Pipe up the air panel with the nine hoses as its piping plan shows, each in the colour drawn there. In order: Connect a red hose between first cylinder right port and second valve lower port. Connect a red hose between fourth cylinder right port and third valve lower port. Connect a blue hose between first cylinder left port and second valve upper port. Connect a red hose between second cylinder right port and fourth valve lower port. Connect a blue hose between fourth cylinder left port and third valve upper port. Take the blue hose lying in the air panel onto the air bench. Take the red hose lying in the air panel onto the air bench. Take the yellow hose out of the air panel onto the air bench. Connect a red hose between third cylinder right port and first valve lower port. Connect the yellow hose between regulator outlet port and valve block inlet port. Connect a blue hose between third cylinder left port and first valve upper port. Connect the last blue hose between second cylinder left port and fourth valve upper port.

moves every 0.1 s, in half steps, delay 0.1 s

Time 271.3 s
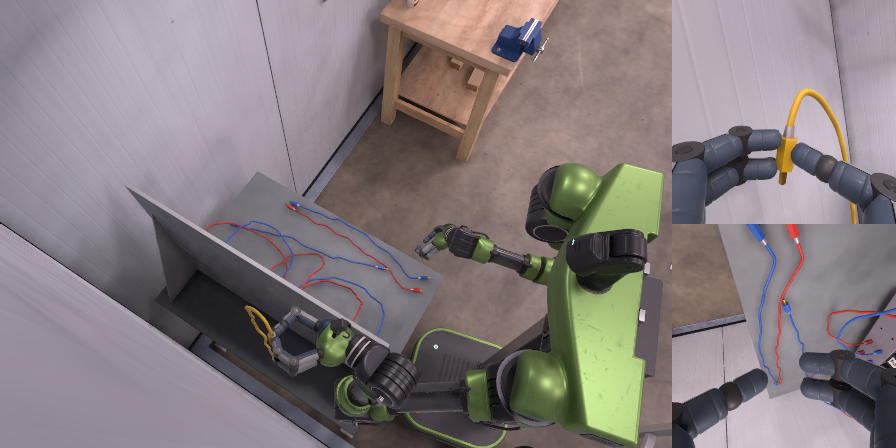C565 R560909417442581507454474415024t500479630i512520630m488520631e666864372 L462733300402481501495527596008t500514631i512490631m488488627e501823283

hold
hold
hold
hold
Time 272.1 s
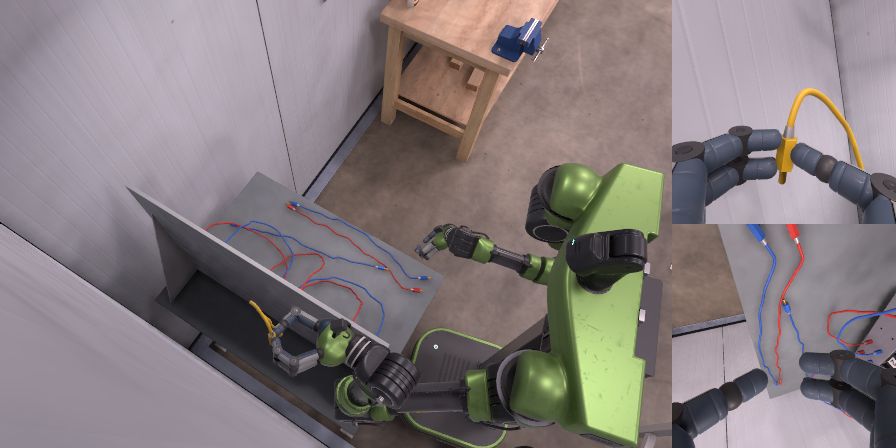C565 R560909417442581507454474415024t500479630i512520630m488520631e666864372 L462733300402481501495527596007t500514631i512490631m488488627e501823283

hold
hold
Lm500513492
hold
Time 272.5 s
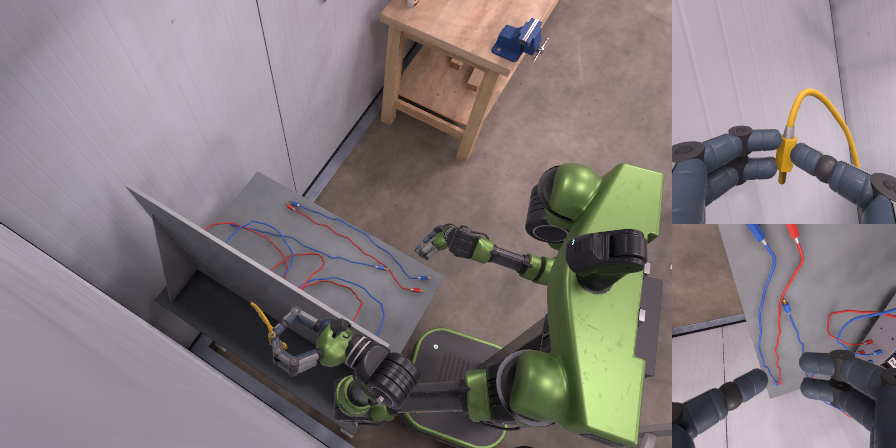C565 R560909417442581507454474415024t500479630i512520630m488520631e666864372 L462733300402481501495527596007t500513631i512490631m488488628e501823283

Lt500485491
hold
hold
hold
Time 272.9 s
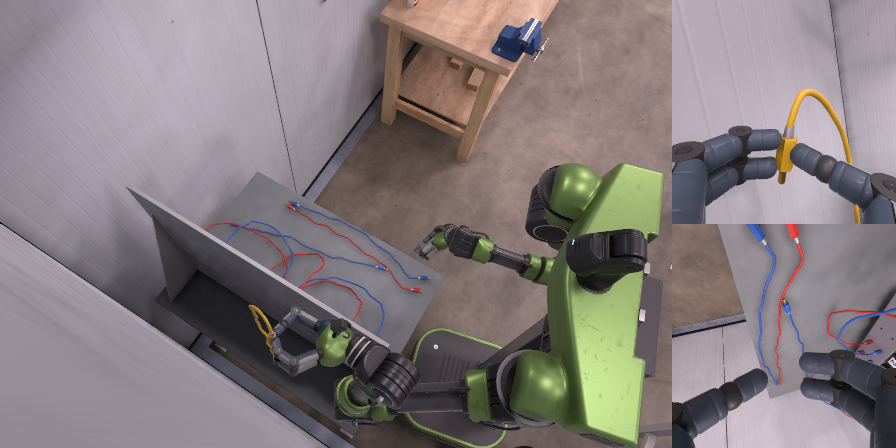C565 R560909417442581507454474415024t500479630i512520630m488520631e666864372 L462733300402481501495527596007t500513631i512490631m488488628e501823283

hold
hold
hold
hold
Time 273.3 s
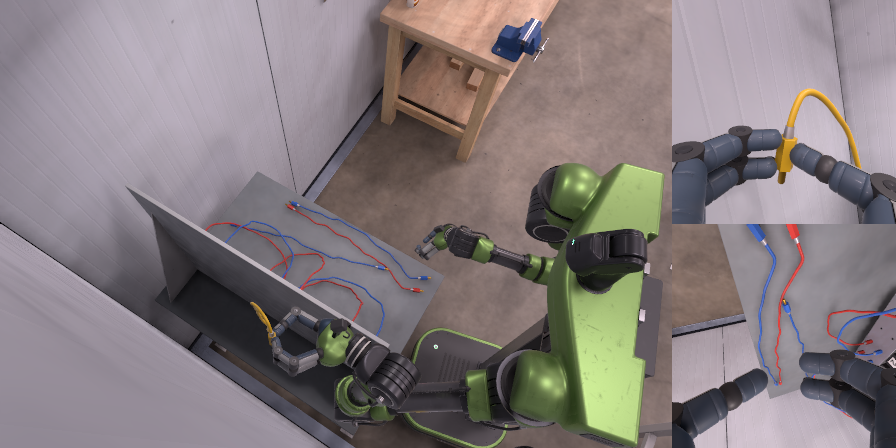C565 R560909417442581507454474415024t500479630i512520630m488520631e666864372 L462733300402481501495527596007t500513631i512490631m488488628e501823283

hold
hold
hold
hold
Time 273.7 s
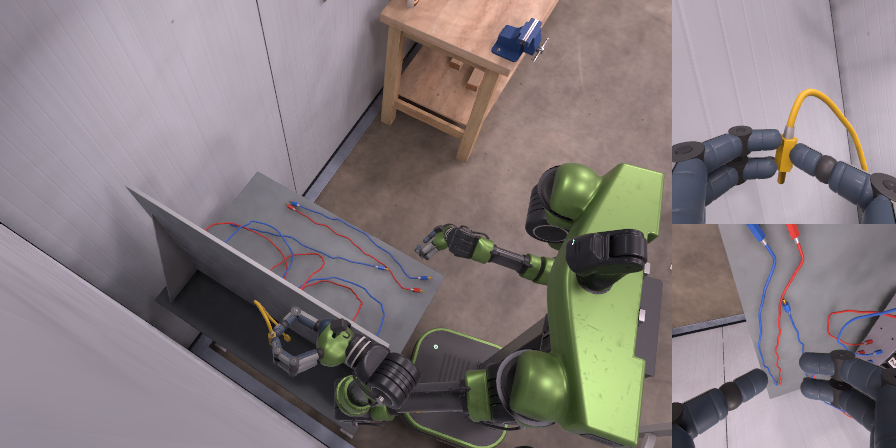C565 R560909417442581507454474415024t500479630i512520630m488520631e666864372 L462733300402481501495527596007t500513630i512490631m488488628e501823283

hold
hold
hold
hold
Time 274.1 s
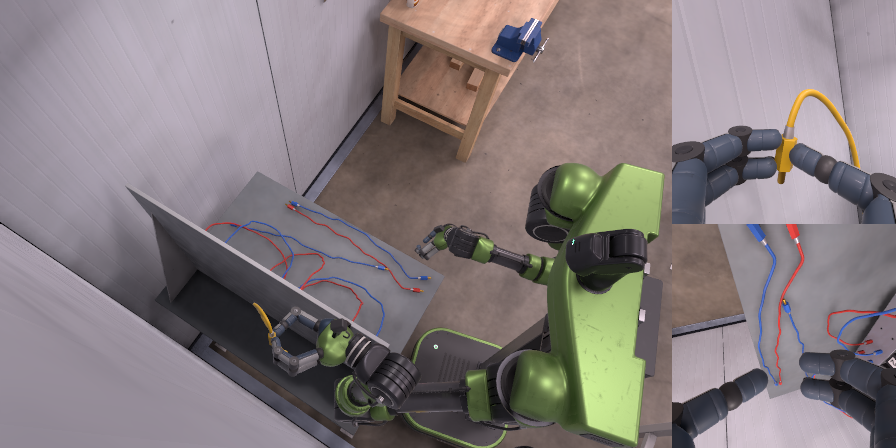C565 R560909417442581507454474415024t500479630i512520630m488520631e666864372 L462733300402481501495527596007t500513630i512490631m488488628e501823283

hold
hold
Lt500485491m500514491
Lt500486491m500513491
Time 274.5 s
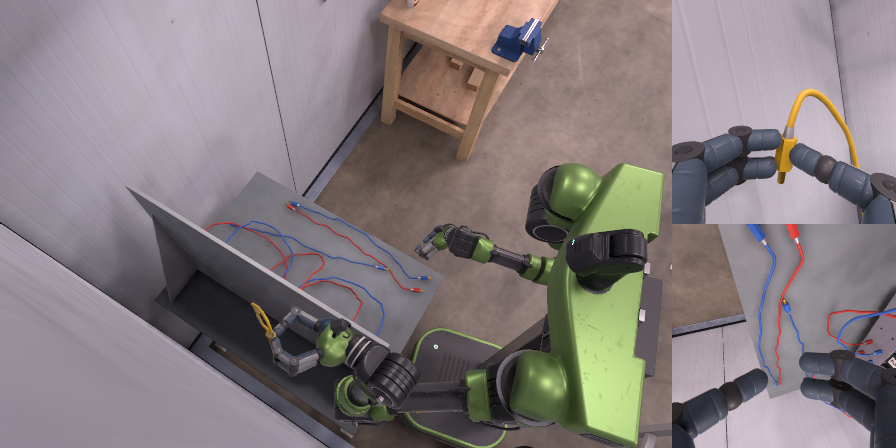C565 R560909417442581507454474415024t500479630i512520630m488520631e666864372 L462733300402481501495527596007t500513630i512490631m488488628e501823283

Li500514490
Lt500486492
hold
Lt500487493
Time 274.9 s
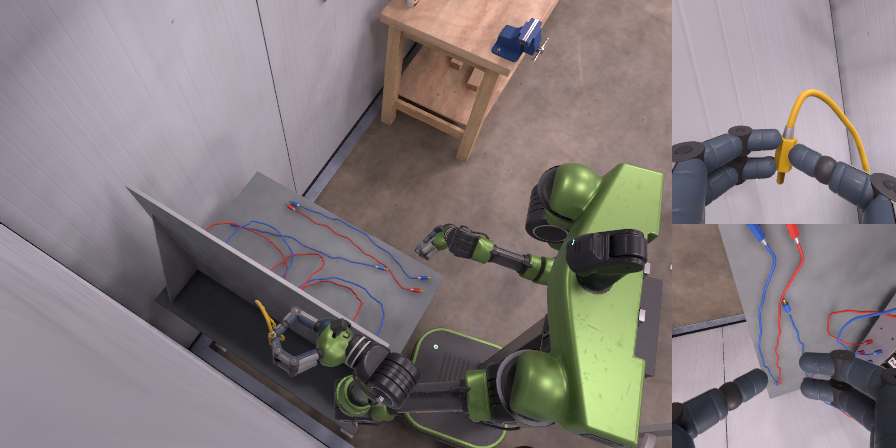C565 R560909417442581507454474415024t500479630i512520630m488520631e666864372 L462733300402481501495527596006t500512629i512490631m488487628e501823283

hold
hold
hold
hold
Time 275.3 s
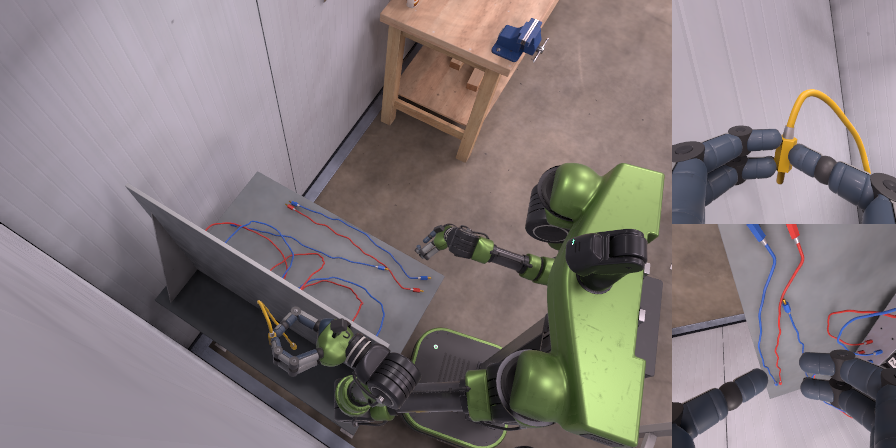C565 R560909417442581507454474415024t500479630i512520630m488520631e666864372 L462733300402481501495527596006t500512629i512490631m488487628e501823283

hold
hold
Li500515489m500514490
hold
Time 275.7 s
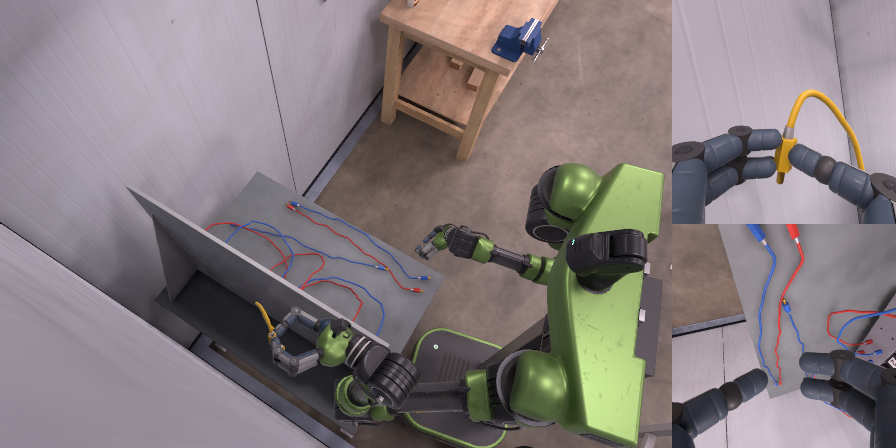C565 R560909417442581507454474415024t500479630i512520630m488520631e666864372 L462733300402481501495527596006t500512629i512490631m488487628e501823283

hold
hold
hold
Lt500486493m500515490 B499499502
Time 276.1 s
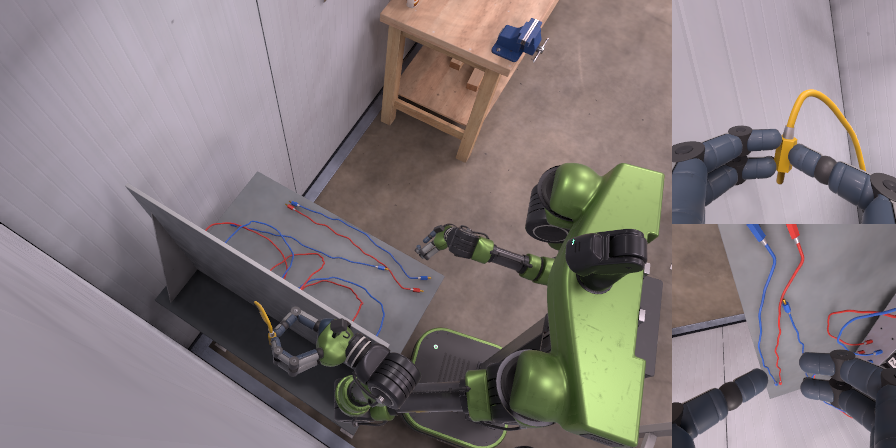C565 R560909417442581507454474415024t500479630i512520630m488520631e666864372 L462733300402481501495527596006t500512629i512490631m488487628e501823283

B494492512
B486482527
Li500515488m500515489 B478471542
B471463555
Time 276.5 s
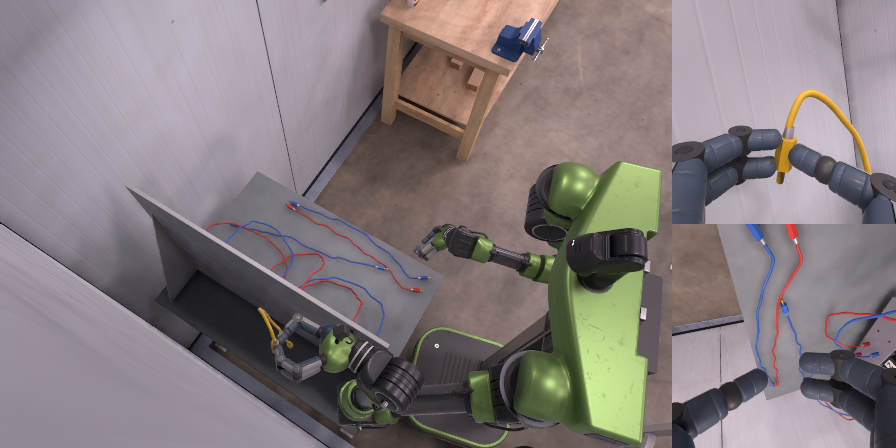C565 R559909416442581505457475413024t500479630i512520630m488520631e669864376 L465734295402481497492526596006t500512629i512490631m488487628e507823280

B467456564
B464452570
Lt500487493 B464451571
Lt500488494i500514489m500514490 B465453569
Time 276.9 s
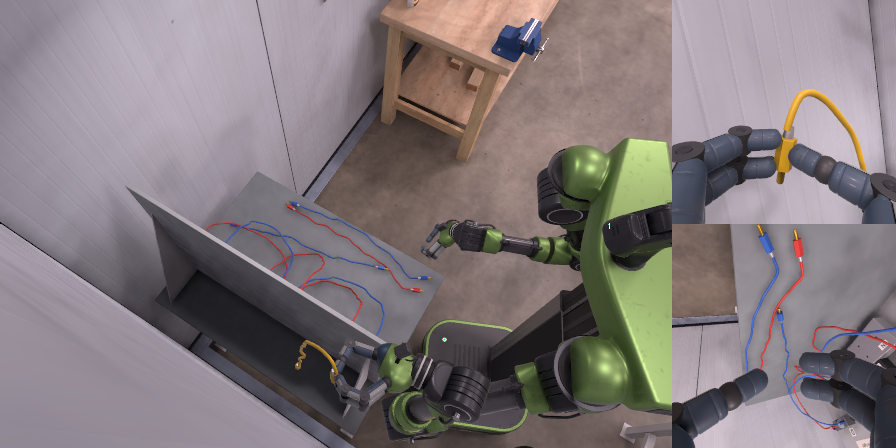C565 R564908417442581493477474406024t500479630i512520630m488520631e679864403 L499733280405480477472527592006t500512629i512490631m488487628e544823272

B469458563
B474465553
B481474539
L495502493500500500500 B488484524
